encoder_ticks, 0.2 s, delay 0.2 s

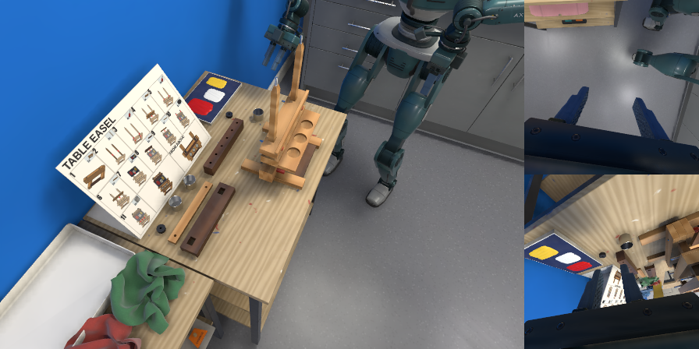R joints 85 75 -115 127 24 -50 -100, 456 -306 147, 68 1 -74, -1 100 0, 28. L joints 128 50 -125 130 106 -72 -19, 339 190 265, 1 0 -100, -100 -1 -1, 70. Torso joints 421. Base. Camera 1257 313 921, -45 -36 -82, -64 77 1
3020,2906,742,3492,2326,1476,910,28,3507,2615,627,3530,3252,1227,1835,70,421,0,0,2048

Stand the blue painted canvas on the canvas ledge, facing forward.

3019,2905,742,3493,2325,1475,911,28,3507,2615,627,3530,3253,1227,1834,70,421,10,-44,2121
